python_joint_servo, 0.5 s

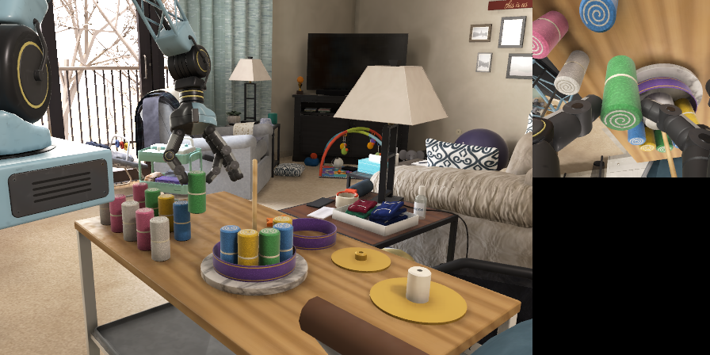R joints -40 37 -25 116 5 45 49, 560 127 189, -18 -26 -95, 81 -59 0, 38, tips 0 -31 176, 30 98 176, 0 29 178, -30 98 176. Torso joints 553. Camera -226 -736 473, 75 61 -24, 64 -77 1
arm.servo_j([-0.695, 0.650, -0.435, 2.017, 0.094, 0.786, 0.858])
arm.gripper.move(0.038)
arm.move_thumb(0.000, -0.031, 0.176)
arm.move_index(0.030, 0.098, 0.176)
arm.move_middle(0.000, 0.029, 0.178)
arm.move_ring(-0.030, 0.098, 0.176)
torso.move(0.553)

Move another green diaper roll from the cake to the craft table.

arm.servo_j([-0.652, 0.776, -0.383, 2.007, 0.140, 0.665, 0.842])
arm.gripper.move(0.023)
arm.move_thumb(0.000, -0.023, 0.173)
arm.move_middle(0.000, 0.015, 0.173)
